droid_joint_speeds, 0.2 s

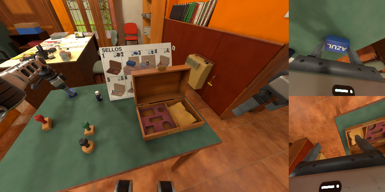R joints 101 90 -76 133 -79 98 -146, 314 -330 201, 20 4 -98, -18 98 0, 110. L joints 79 37 -68 14 85 -79 -66, 585 490 29, 18 -16 -97, 65 76 0, 70. Torso joints 330. Base. Camera 123 2 428, 73 1 -68, 2 -100 0

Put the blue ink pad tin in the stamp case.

[0.00, 0.00, 0.00, 0.00, 0.00, 0.00, 0.00, 0.00, 0.00, 0.01, 0.00, 0.02, 0.00, 0.00, 0.01, 0.40, 0.000, 0.000, 0.000, 0.00]
